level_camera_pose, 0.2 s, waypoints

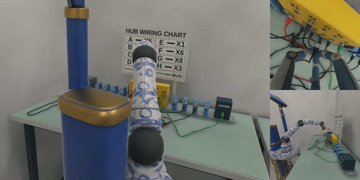R 92 407 1257, 13 93 34, 93 0 -36, 6, tips 0 -15 147, 6 9 144, -5 6 143. Base. Camera 545, 2 31 95, 100 -6 0
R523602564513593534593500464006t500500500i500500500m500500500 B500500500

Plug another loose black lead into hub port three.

R524606568513593535592501462000t500517491i489488491m509491493
